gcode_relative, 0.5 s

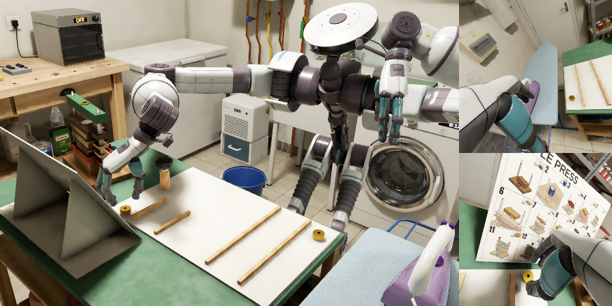R 879 -337 64, 0 0 -100, 78 -63 0, 41, tips 21 27 153, 34 88 155, 9 89 154. L 514 252 286, 0 0 -100, -94 -34 0, 119, tips 21 14 152, 30 -130 154, 6 -130 154. Camera 1583 394 684, -78 -44 -44, -50 87 3

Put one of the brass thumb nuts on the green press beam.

T1 G91 G1 X1.2 Y1.5 Z-12.5 A-0.1 B0.2 C-0.1 S41.4
